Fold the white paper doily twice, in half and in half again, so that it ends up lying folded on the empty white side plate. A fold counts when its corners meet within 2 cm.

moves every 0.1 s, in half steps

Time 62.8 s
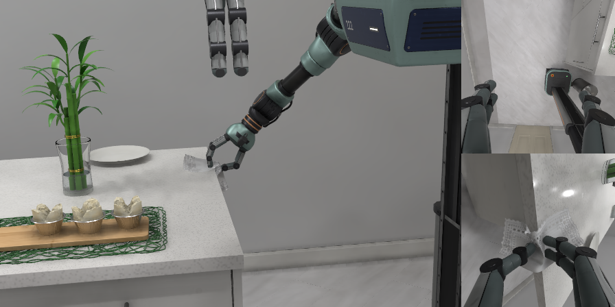C514 R485625700433574495426433495011t500487644i512516645m488516645e571529665 L498518436500600500488500599126t500575645i512426647m488426647e571428426

Rt500502500
Rt500503500m500497500
Rt500503499i500498500m500496499
R503496500t500508497i500494499m500492498
R503494500t500511495i500491497m500489496
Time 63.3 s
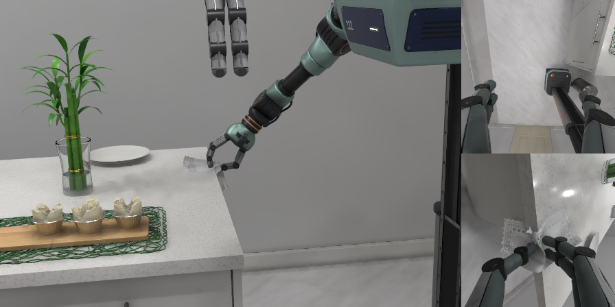C514 R485625700433574495426433495009t500489644i512515645m488516646e571529665 L498518436500600500488500599126t500575645i512426647m488426647e571428426

R506494499t500511495i500491497
Rm500491497
R506496499
Rt500507497i500495499
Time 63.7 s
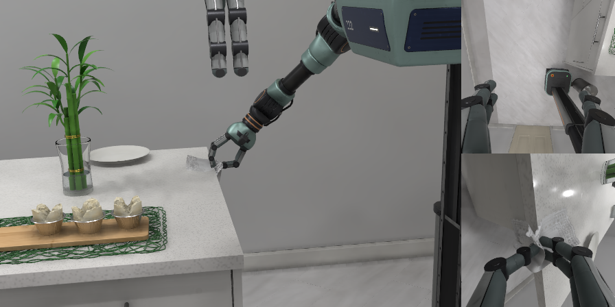C514 R486624700433574495426433495000t500494642i512509644m488510644e571528666 L498518436500600500488500599126t500575645i512426647m488426647e571428426

R504494501t500508497
Ri500495499m500494498
R504496498i500494498m500493498
Rt500508496
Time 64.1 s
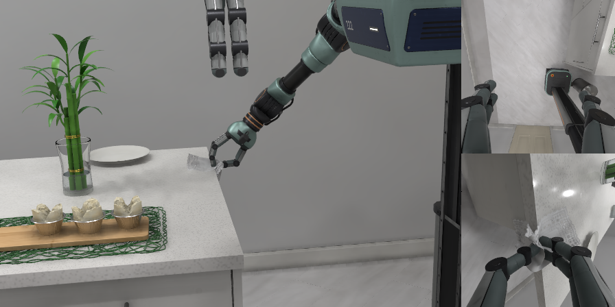C514 R486624700433574495426433495000t500494643i512509644m488510644e571527666 L498518436500600500488500599126t500575645i512426647m488426647e571428426

Rt500509496
Ri500493498
Rt500508496i500494498
R504494501t500508497
R509490502t500507497i500495498m500494498
R507482503502500488500
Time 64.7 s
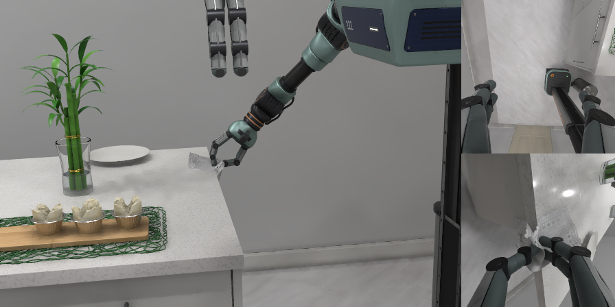C514 R487623700433574495426433495000t500494643i512509645m488510645e572525667 L498518436500600500488500599126t500575645i512426647m488426647e571428426

R501472506503500474500
R494466508502500468500t500506497
R492464509503500471500
R491464508500500474500i500496499
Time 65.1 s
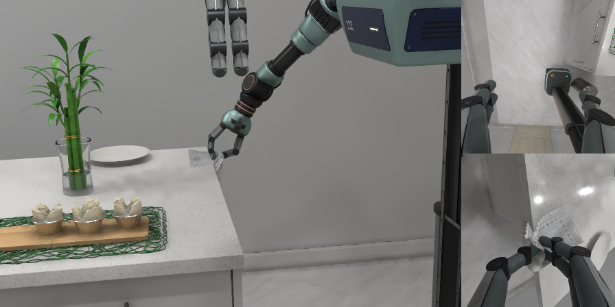C514 R486617702449586497414449494000t500494643i512509645m488509645e566514672 L498518436500600500488500599126t500575645i512426647m488426647e571428426

R489466507502500476500
R488464508502500476500
R488466508500500477500
R484464510502500478500
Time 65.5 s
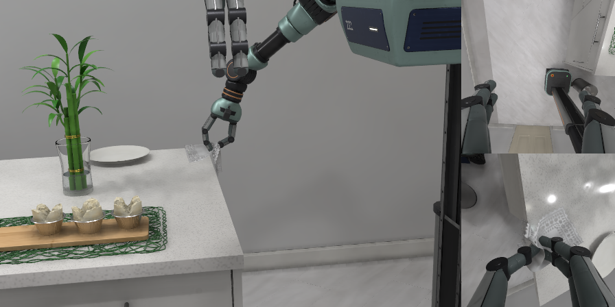C514 R484611704465594497407465493000t500494643i512509645m488509645e560509673 L498518436500600500488500599126t500575645i512426647m488426647e571428426

R484466507502500478500
R481466508502500481500
R479468506502500481500
R477468507504500480500
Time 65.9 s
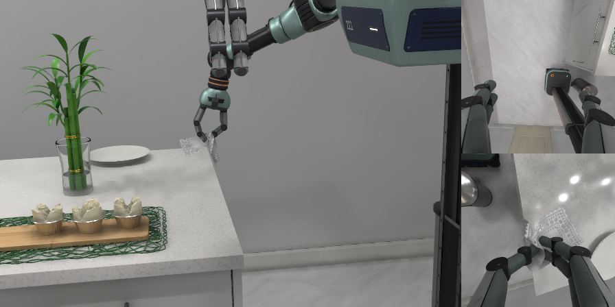C514 R480604707479598499402479493000t500494643i512509645m488509645e555516670 L498518436500600500488500599126t500575645i512426647m488426647e571428426

R475468506502500481500
R459472503
R438482501500500500500
R446490497
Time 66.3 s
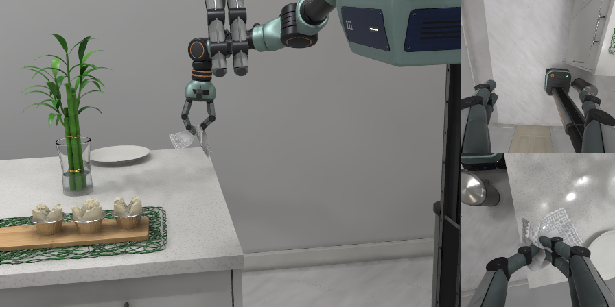C514 R471599708487599499401487493000t500494643i512509645m488509645e542525663 L498518436500600500488500599126t500575645i512426647m488426647e571428426

R475494496
hold
hold
hold
